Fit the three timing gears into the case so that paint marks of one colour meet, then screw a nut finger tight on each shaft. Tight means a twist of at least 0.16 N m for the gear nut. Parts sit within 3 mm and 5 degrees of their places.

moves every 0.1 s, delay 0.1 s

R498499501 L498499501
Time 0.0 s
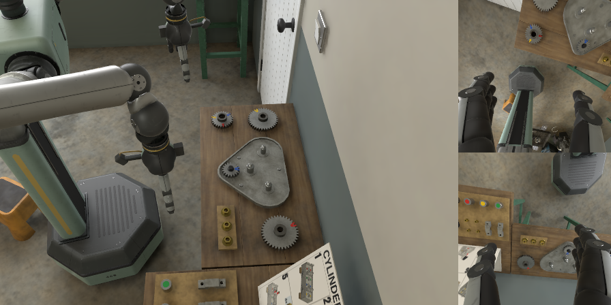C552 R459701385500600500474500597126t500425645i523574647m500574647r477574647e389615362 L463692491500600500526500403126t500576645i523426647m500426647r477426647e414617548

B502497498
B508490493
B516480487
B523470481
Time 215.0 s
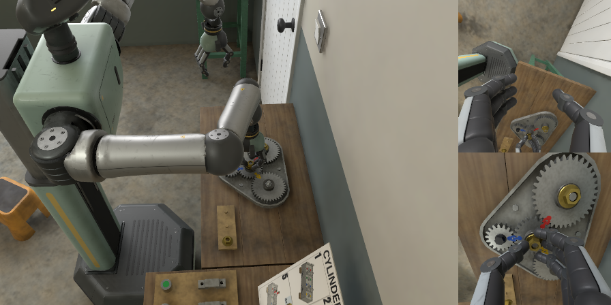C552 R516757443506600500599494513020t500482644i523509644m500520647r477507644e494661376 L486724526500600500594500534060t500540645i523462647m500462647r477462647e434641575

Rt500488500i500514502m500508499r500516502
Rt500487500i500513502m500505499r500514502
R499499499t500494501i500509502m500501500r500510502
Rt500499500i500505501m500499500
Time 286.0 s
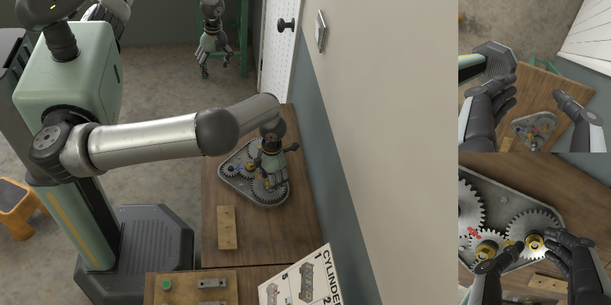C552 R531757424503600494551493414028t500476645i523522646m500521647r477522647e492645376 L486724526500600500594500534060t500540645i523462647m500462647r477462647e435641576

Rt500503500i500499500m500498500r500499500
Rt500508498i500496499m500496499r500496499
Rt500513495i500494498m500493497r500494498
Rt500516493i500491497m500490497r500490497
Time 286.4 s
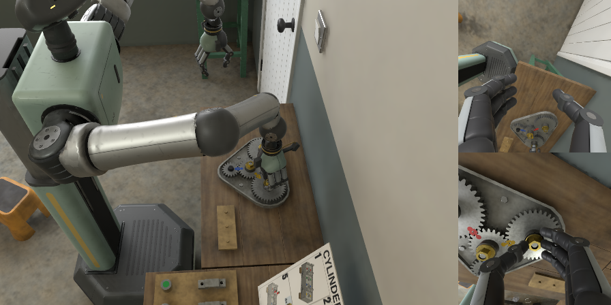C552 R531757424503600494551494414016t500483644i523516646m500517647r477516646e492645376 L486724526500600500594500534060t500540645i523462647m500462647r477462647e435641576

Rt500514494i500493498
R499499498t500513495m500489497
Ri500498500m500488496
Rm500487496
R500499497500502500500i500499500r500499500
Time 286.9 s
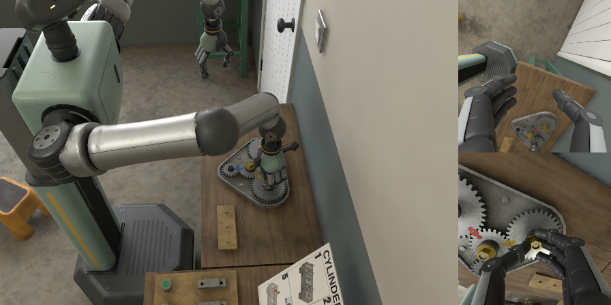C552 R530757425503600494551493414015t500485644i523509644m500518647r477508644e492645376 L486724526500600500594500534060t500540645i523462647m500462647r477462647e435641576

R500499498500507500500i500499500m500486495
R500499498500515500500i500499500r500499500
R500499498500525500500t500513495i500499500
R500499498501534500500r500499500
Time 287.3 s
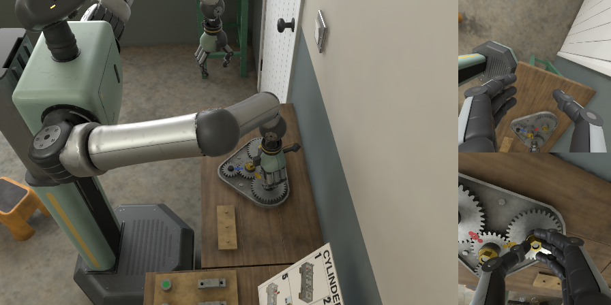C552 R531757425502600493536493407015t500485644i523508644m500518647r477507644e492647376 L486724526500600500594500534060t500540645i523462647m500462647r477462647e435641576

R500499498501542500500
R500500498500548500500
R499500498500550500500
R499499498500549500500t500511495r500501500
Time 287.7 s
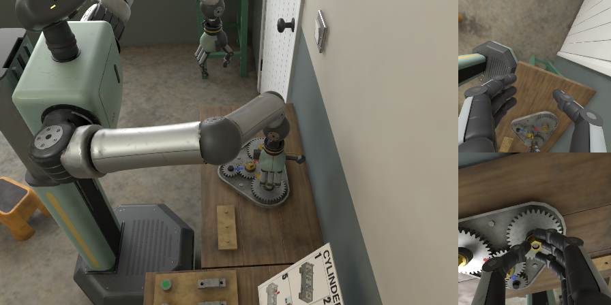C552 R531757425498600494473493404015t500486644i523508644m500518647r477507644e493653374 L486724526500600500594500534060t500540645i523462647m500462647r477462647e435641576

R499499498500551500500t500510496i500501500
R498500498500551500500t500509497m500487496r500501501e501506498
R498499498500550500500
R498499499500549499500e500504496
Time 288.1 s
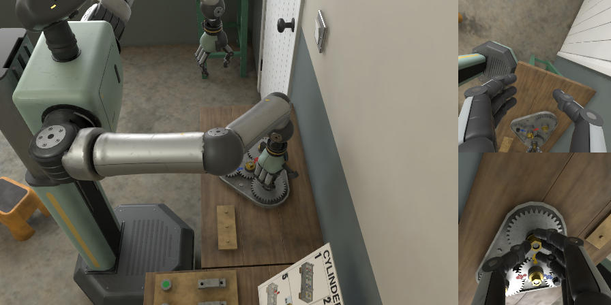C552 R531757424494600497414493449015t500485644i523508644m500518647r477508644e494657372 L486724526500600500594500534060t500540645i523462647m500462647r477462647e435640576

R498500499500550499500e500503495
R498500499500549500500t500509497i500501501
R499500499501550500500t500508497m500488496r500501500e499504493
R499500499501550500500t500507498m500490497
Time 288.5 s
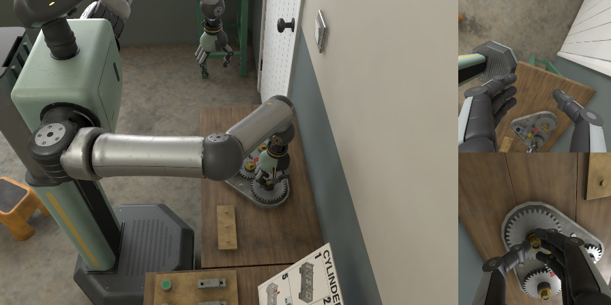C552 R531757424494600501403493522015t500485645i523509644m500517648r477508645e493658368 L486724526500600500594500534060t500540645i523462647m500462647r477462647e435640576

R498499499500550500500t500505498i500501501r500502501e499507491
R499499500500549500500m500491497e499502494
R499500500500550499500t500504499i500502501r500502501e499501494
R499499500500550499500m500492497e499500495
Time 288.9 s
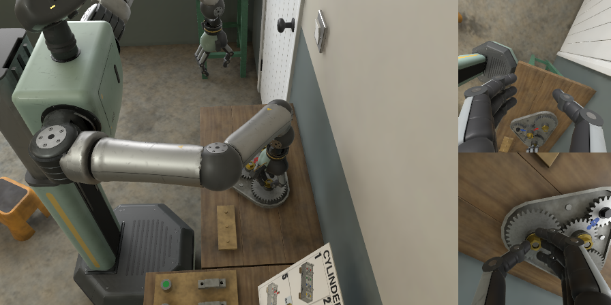C552 R531757424496600505444494583015t500485645i523510646m500517648r477509645e492659364 L486724526500600500594500534060t500540645i523462647m500462647r477462647e435641576

R499500500500550500500t500503499
R499500500500550500500r500501500e500507496
R499500500500550500500i500501500e500501498
R499500500500550500500t500505498
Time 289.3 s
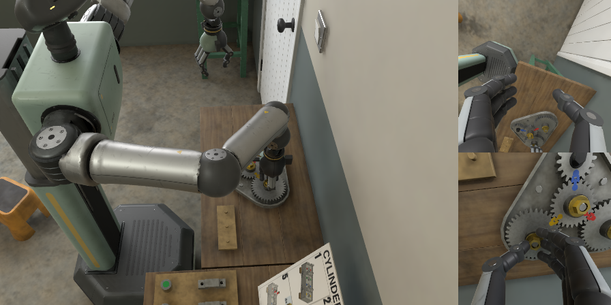C552 R531757424501600506516494599016t500483645i523511646m500516647r477511646e492660362 L486724526500600500594500534060t500540645i523462647m500462647r477462647e435641576

R499500500500550499500t500507498i500500499m500492498e500500500
R499500499500550499500t500509497i500498499m500491497r500499500e500498502
R499500500500550500500t500511496i500497499r500498499e501496505 Le502498499
R499500500501549500500m500490496e501500506
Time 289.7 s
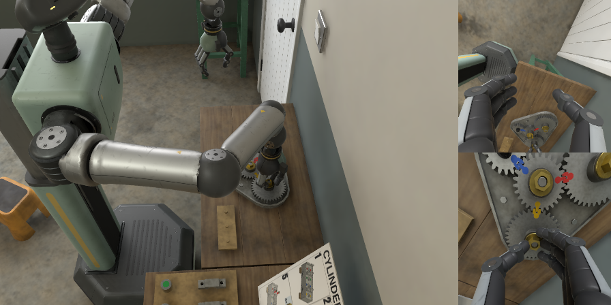C552 R531757424505600503579494561015t500483645i523511645m500516647r477511645e492660363 L486724526500600500594500534060t500540645i523462647m500462647r477462647e434641576

R500500500500545499500
R500500500500538499500t500509497
R500500500500529500500
R500500500500520500500
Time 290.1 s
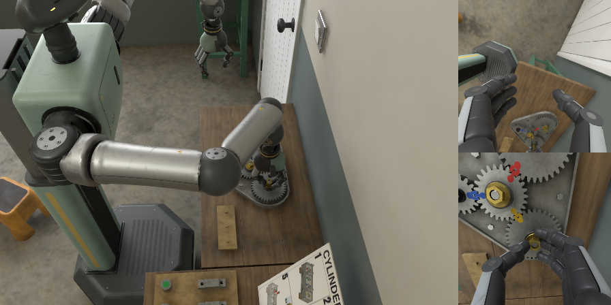C552 R530757424506600500600494502015t500484645i523509645m500517647r477509645e493663364 L486724526500600500594500534060t500540645i523462647m500462647r477462647e434641575

R500500500500510500500
hold
hold
Rt500507498m500492498
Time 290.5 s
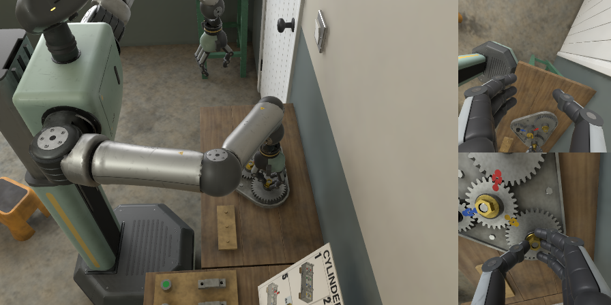C552 R530757424506600499599494489017t500482645i523509645m500517647r477509645e493663364 L486724526500600500594500534060t500540645i523462647m500462647r477462647e434641575

Rt500502499m500497499
Rt500499500m500501500
Ri500501500r500501500
Rt500499500i500502500m500501500r500502500
Rt500499500m500502500
Rt500497500i500504500m500504500r500504500
Rt500493500i500509501m500506500r500509501
Rt500488499i500513501m500508499r500513501
Rt500489499i500512501m500505499r500511501
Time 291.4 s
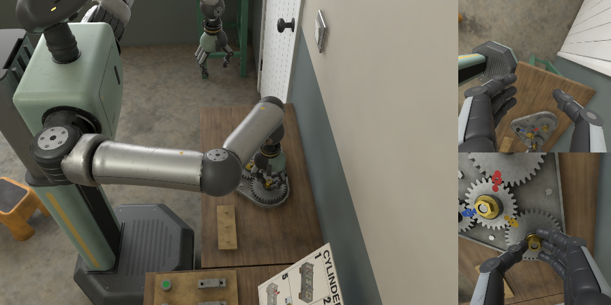C552 R531757424506600499599494489026t500478645i523515645m500522647r477515645e493663364 L486724526500600500594500534060t500540645i523462647m500462647r477462647e434641575

Rt500495500i500508501r500508501
Rt500499500m500501500
Rt500501500
hold
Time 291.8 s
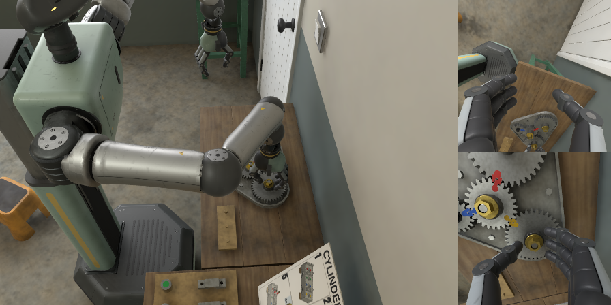C552 R530757424506600499599494489036t500472645i523525646m500526647r477525646e493663364 L486724526500600500594500534060t500540645i523462647m500462647r477462647e434641575

Rt500501500
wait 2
R499499499500494499500e500494501
R499499499500487499500e500488502
R499499499500479500500
R499499499501472500500
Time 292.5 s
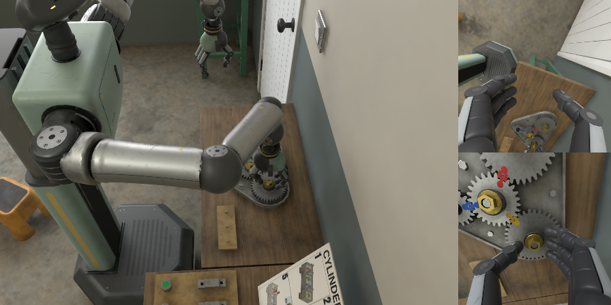C552 R531757424507600499600493503036t500472645i523525646m500526647r477525646e493661364 L486724526500600500594500534060t500540645i523462647m500462647r477462647e435641575

R499500498501463500500e498491498
R500499497500456500500
R499498498500451500500
R499498499500450500500
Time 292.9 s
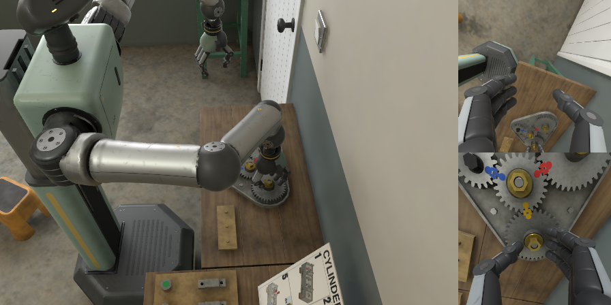C552 R531757424505600504576494565036t500472645i523525646m500526647r477525646e492656363 L486724526500600500594500534060t500540645i523462647m500462647r477462647e434642575

R499500499500447500500
R500500499500447500500
R500499499500448500500
R500498499500448500500e500488512
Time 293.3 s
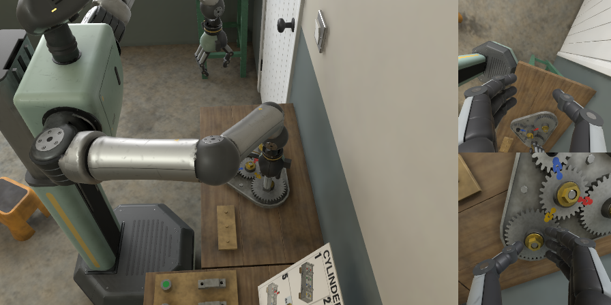C552 R531758424501600506506494600036t500472645i523525646m500526647r477525646e491652365 L486724526500600500594500534060t500540645i523462647m500462647r477462647e434642575

R499498500500448500500
R499498500501448500500
R499500500500448501500e501497513
R500499499500448500500e502502512
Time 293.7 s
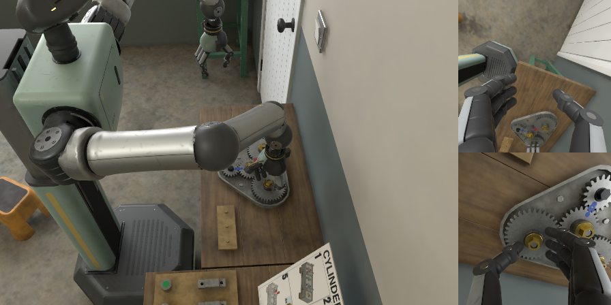C552 R531757424496600505433494574036t500472645i523525646m500526647r477525646e491647370 L486724526500600500594500534060t500540645i523462647m500462647r477462647e434641575

R499500499500448500500e502503511
R499499499500447500500e501502512
R499499500500448500500e501501513
R499499500500448500500e501501511
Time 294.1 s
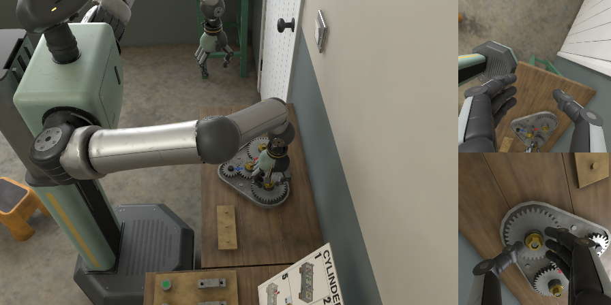C552 R531757424493600500400493505036t500472645i523525646m500526647r477525646e492648375 L486724526500600500594500534060t500540645i523462647m500462647r477462647e434642575

R499499500500447500500e501503510
R498500500500448500500
R499499499500448500500e500499508
R499498499500447500500e501502504
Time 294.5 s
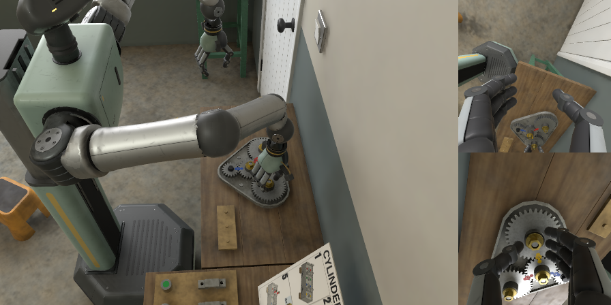C552 R531757425495600495426493433036t500472645i523525646m500526647r477525646e492647378 L486724526500600500594500534060t500540645i523462647m500462647r477462647e434642575

R498499499500447500500e501501503
R498500499500449500500e500499503
R499499499500451500500e500500500
R499499499500452500500e500500499
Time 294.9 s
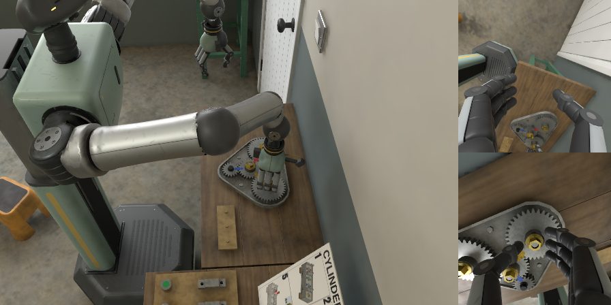C552 R531757424500600492495492400036t500472645i523525646m500526647r477525646e492647378 L486724526500600500594500534060t500540645i523462647m500462647r477462647e434642575

R499499499500460500500
R499500499500468500500e500502498
R499499499500476500500
R498500499500484500500
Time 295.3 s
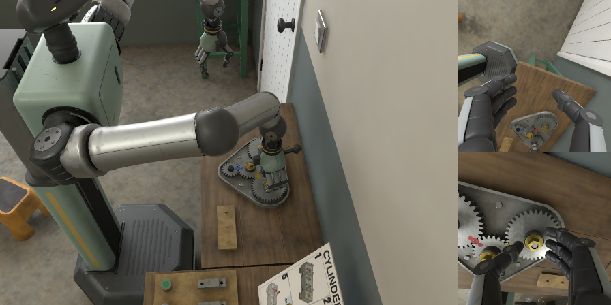C552 R531757424503600493544492411036t500472645i523525646m500526647r477525646e491646377 L486724526500600500594500534060t500540645i523462647m500462647r477462647e434642575

R499499499500492500500
hold
hold
R499499499500499500500t500501500i500499500m500498500r500499500
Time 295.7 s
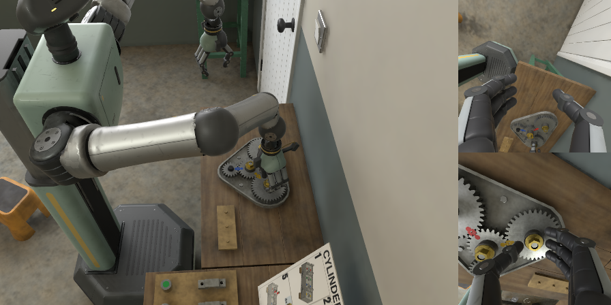C552 R531757424503600493551492414036t500472645i523525646m500526647r477525646e491645377 L486724526500600500594500534060t500540645i523462647m500462647r477462647e434642575

R499498499500498500500t500505500i500495500m500495500r500495500
Rt500508500i500492500m500492500r500492500
R499499499501499500500t500511500i500489500m500489500r500490500
Rt500511500i500489500m500489500r500489500
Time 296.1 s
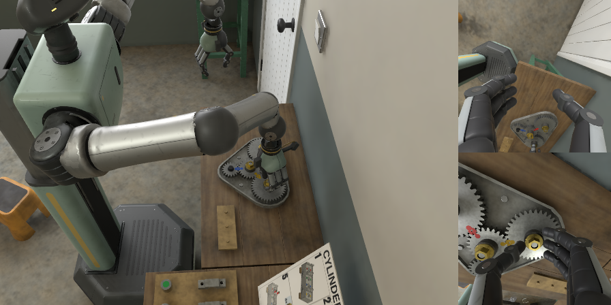C552 R531757424503600493553493415023t500478645i523518647m500519647r477519646e491645377 L486724526500600500594500534060t500540645i523462647m500462647r477462647e434642575

R499500499500500500500t500502500i500499500m500498500r500499500
Rt500509496i500496498m500495498r500496498
Rt500517491i500493496m500490495r500493496
Rt500523488i500489495m500486494r500489495
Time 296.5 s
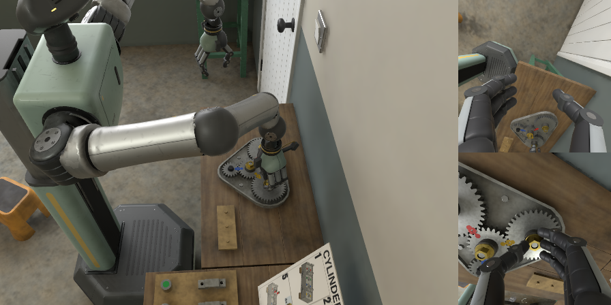C552 R531757425503600493553493415014t500484644i523512645m500516647r477512645e491645377 L486724526500600500594500534060t500540645i523462647m500462647r477462647e434642575

Rt500521490
Ri500494498m500484494r500494498
Rm500482494r500497500
R500498497500502500500m500481493
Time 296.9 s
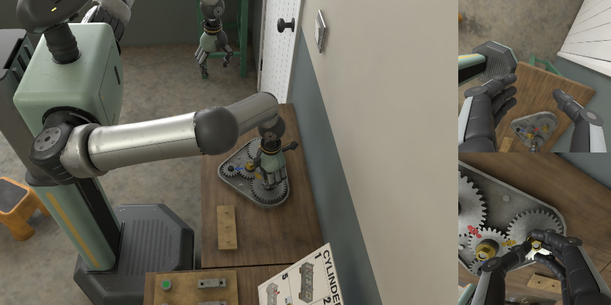C552 R530757425503600493553493416013t500487643i523503641m500517647r477503641e491645377 L486724526500600500594500534060t500540645i523462647m500462647r477462647e434642575

R501499497500510500500t500519491r500499500
R501499497500520499500i500499500r500499500
R501499497500534499500
R501500497500545500500
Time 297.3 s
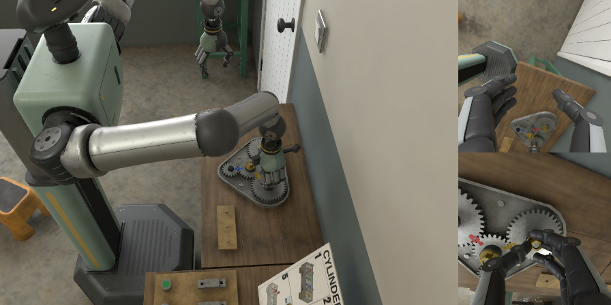C552 R531757425502600492526492404013t500487643i523502641m500518647r477502642e492648377 L486724526500600500594500534060t500540645i523462647m500462647r477462647e434642575

R501500497500550500500i500499500m500480493r500499500
R500500497500552500500
R500500497500551500500
R499500497500551499500
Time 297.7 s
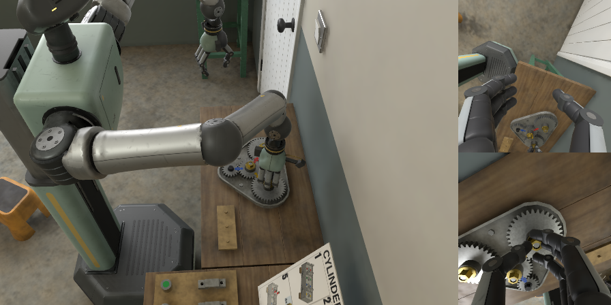C552 R531757425496600493453492412013t500487643i523501641m500518647r477502642e493655375 L486724526500600500594500534060t500540645i523462647m500462647r477462647e434642575

R498500497500551499500t500519491i500499500m500479492r500499500e501508495
R498500497501551500500
R498500498501551500500e500503495
R498500498500552500500
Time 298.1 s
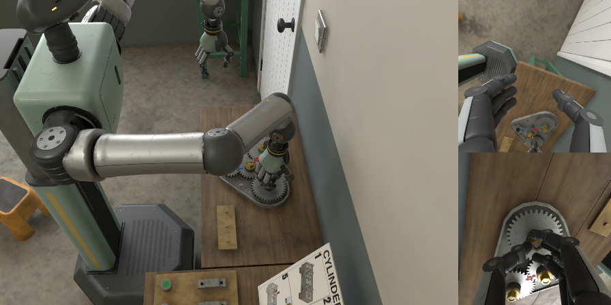C552 R532757424493600498405492469013t500487643i523500641m500518647r477501642e493657372 L486724526500600500594500534060t500540645i523462647m500462647r477462647e434642575

R497500498500551500500m500478492r500499500e500504492
R497500499500551500500e499503490
R497500499500551499500
R497500500500551499500e499507488
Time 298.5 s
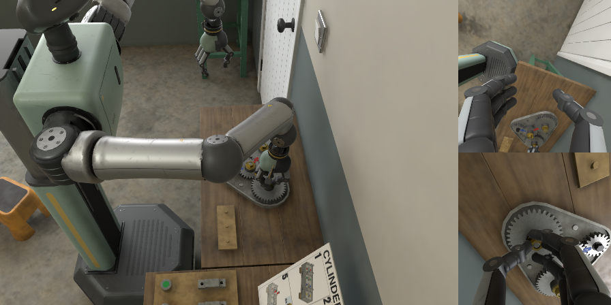C552 R532757424494600503411493544013t500487643i523500641m500518647r477500642e493659367 L486724526500600500594500534060t500540645i523462647m500462647r477462647e434642575

R497500500501550500500e499503491
R498500500501549500500
R498500501500539500500e499506494
R498500501500528500500i500499500m500477491e500498499 Le502500499
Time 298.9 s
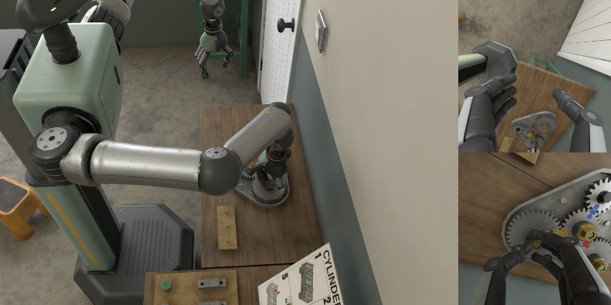C552 R531757423497600507458493591013t500488643i523500641m500518647r477500642e492661363 L486724526500600500594500534060t500540645i523462647m500462647r477462647e434642575

R499500501500515499500
R499500502500505499500
hold
hold
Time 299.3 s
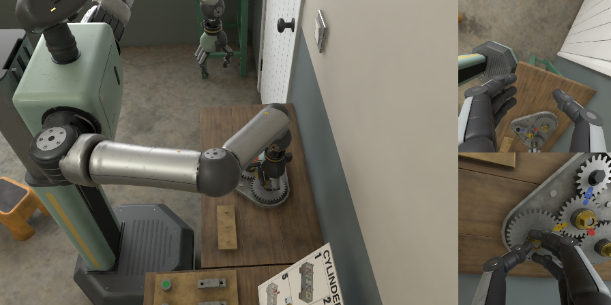C552 R531757423498600507471493595013t500487643i523499641m500518647r477500642e492660362 L486724526500600500594500534060t500540645i523462647m500462647r477462647e434642575

R499500502500510500500
R499500502500522500500t500518491i500501500
R499500502500531500500
R500500502500535500500e500502500
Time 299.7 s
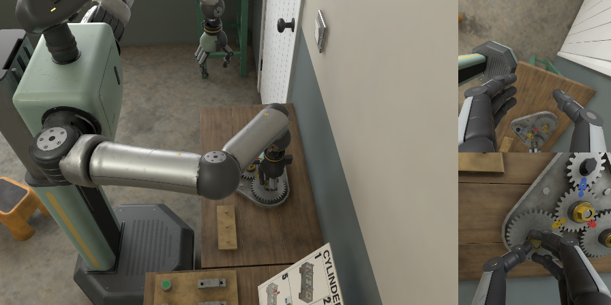C552 R531757423500600507499493600013t500487643i523500641m500518647r477500642e492662361 L486724526500600500594500534060t500540645i523462647m500462647r477462647e434642575

R500500502500532499500e500495502
R500500502500526499500
R501500502500515500500
R501500501500506500500
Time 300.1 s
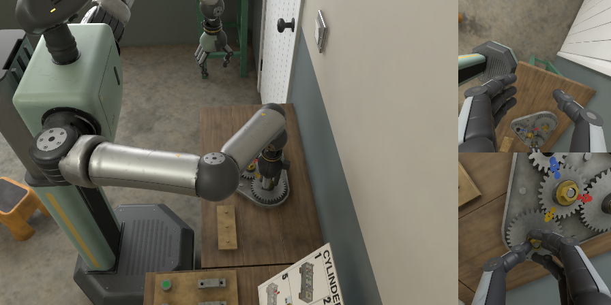C552 R530757423502600506534493594013t500487644i523500641m500518647r477500642e492661360 L486724526500600500594500534060t500540645i523462647m500462647r477462647e434642575

hold
hold
R501500502500511499500
R501500502500522499500e501502502
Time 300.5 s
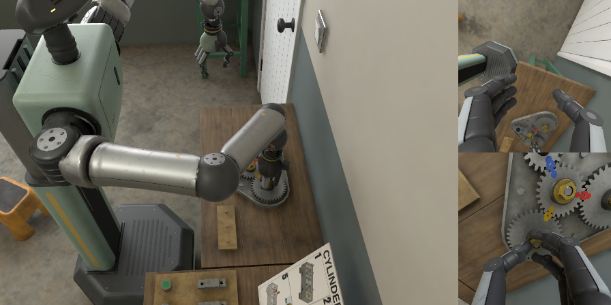C552 R530757423503600506541493591013t500487644i523500641m500518647r477500642e492662360 L486724526500600500594500534060t500540645i523462647m500462647r477462647e434642575

R501500501500530500500e501496504
R501500501500535500500
R501500502500533499500
R501501501500527499500e501500504
